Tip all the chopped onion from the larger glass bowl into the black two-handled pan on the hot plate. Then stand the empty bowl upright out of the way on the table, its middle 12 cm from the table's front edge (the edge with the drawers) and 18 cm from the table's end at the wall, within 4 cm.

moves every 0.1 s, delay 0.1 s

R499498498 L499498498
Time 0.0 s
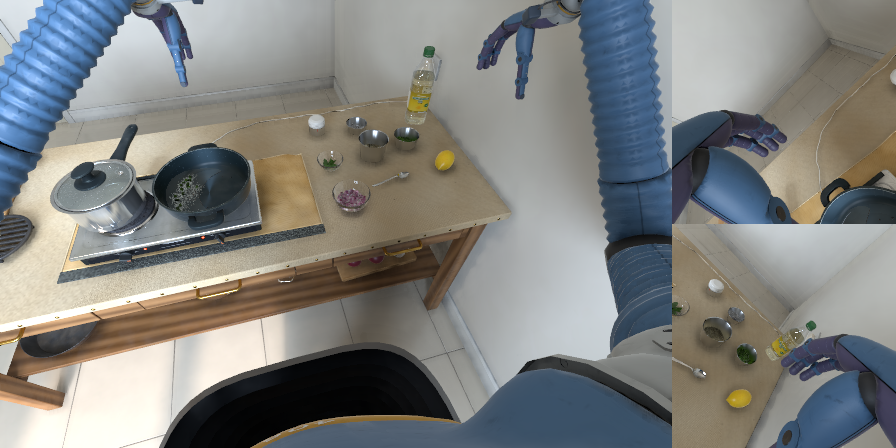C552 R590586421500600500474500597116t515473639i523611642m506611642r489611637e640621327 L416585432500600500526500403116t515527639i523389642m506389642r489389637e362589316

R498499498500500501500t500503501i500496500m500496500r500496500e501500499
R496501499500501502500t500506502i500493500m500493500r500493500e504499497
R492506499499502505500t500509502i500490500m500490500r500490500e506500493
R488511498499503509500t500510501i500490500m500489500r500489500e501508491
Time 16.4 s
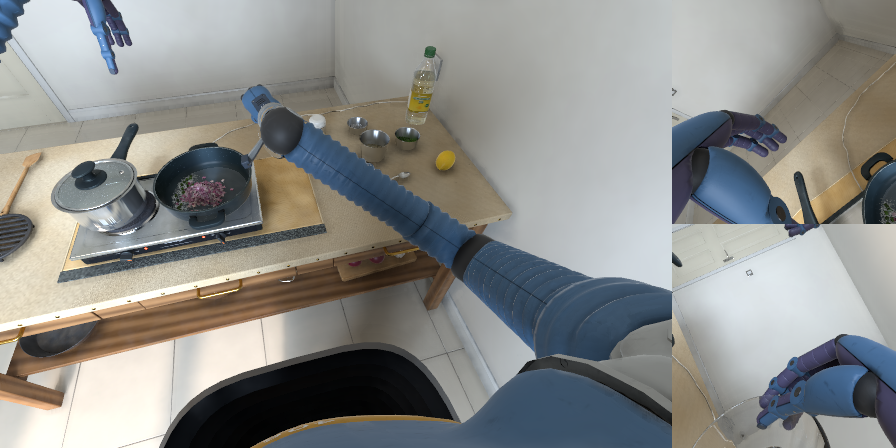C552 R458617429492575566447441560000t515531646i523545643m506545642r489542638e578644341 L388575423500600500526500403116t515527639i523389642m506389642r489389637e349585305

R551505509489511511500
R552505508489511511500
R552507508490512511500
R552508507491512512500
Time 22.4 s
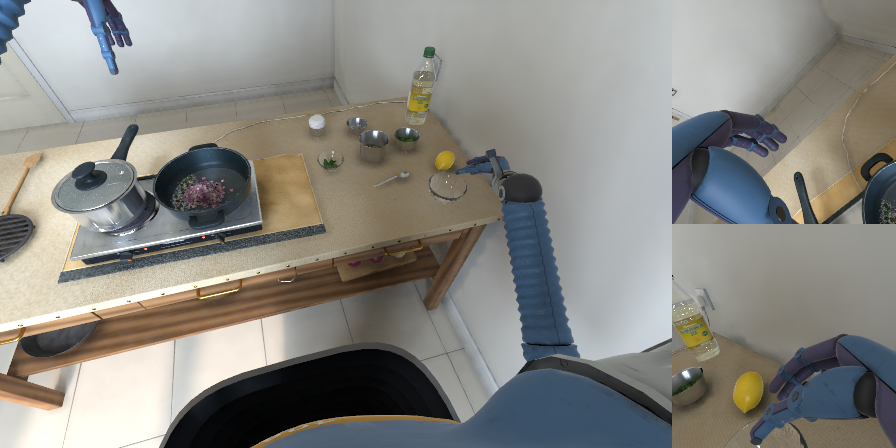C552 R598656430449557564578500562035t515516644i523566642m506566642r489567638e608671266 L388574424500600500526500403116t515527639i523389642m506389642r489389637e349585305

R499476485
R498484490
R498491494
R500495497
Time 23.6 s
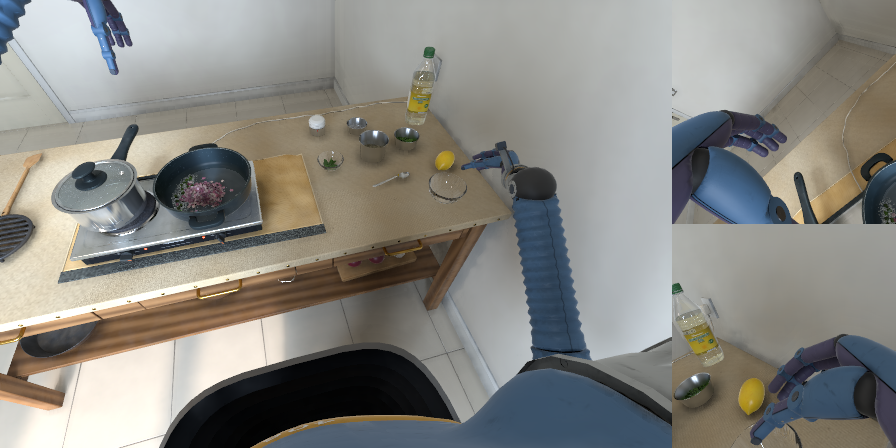C552 R597648424448557564578500563035t515516644i523566642m506566642r489567638e610671264 L388575424500600500526500403116t515527639i523389642m506389642r489389637e349585306

hold
hold
hold
hold
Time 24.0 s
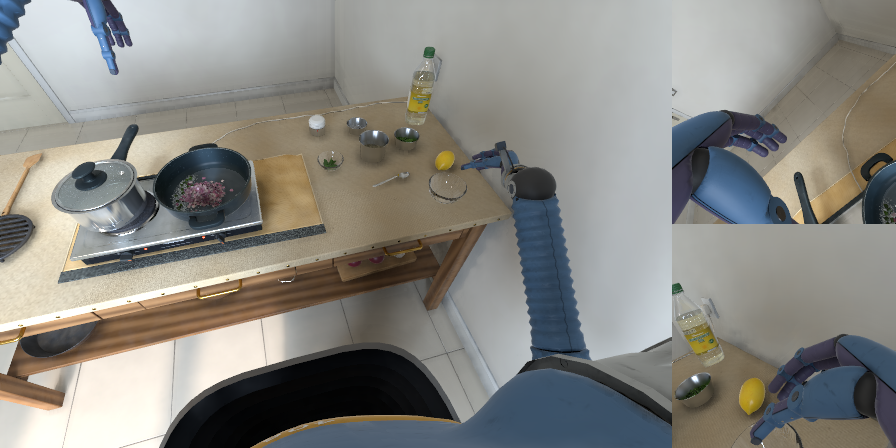C552 R597648424448557564578500563035t515516644i523566642m506566642r489567638e610671264 L388575424500600500526500403116t515527639i523389642m506389642r489389637e349585305

hold
hold
hold
hold
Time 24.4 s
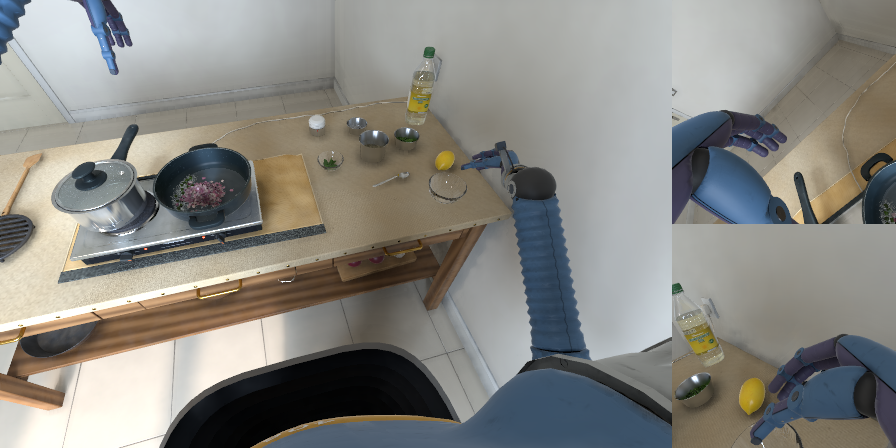C552 R597648424448557564578500563035t515516644i523566642m506566642r489567638e610671264 L388575424500600500526500403116t515527639i523389642m506389642r489389637e349585305

hold
hold
hold
hold
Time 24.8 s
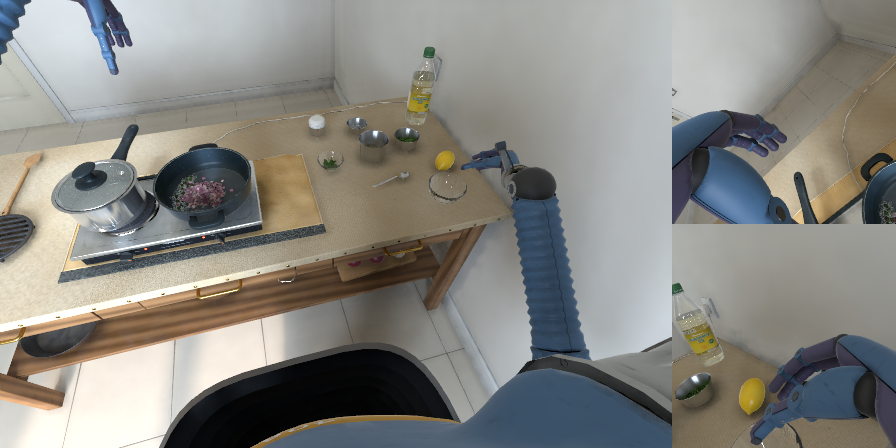C552 R597648424448557564578500563035t515516644i523566642m506566642r489567638e610671264 L388575424500600500526500403116t515527639i523389642m506389642r489389637e349585305

hold
hold
hold
hold
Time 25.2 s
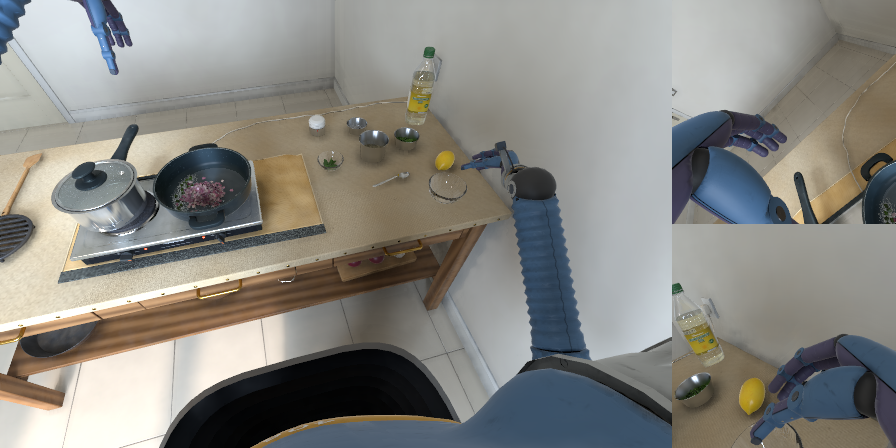C552 R597648424448557564578500563035t515516644i523566642m506566642r489567638e610671264 L388575424500600500526500403116t515527639i523389642m506389642r489389637e349585305

done
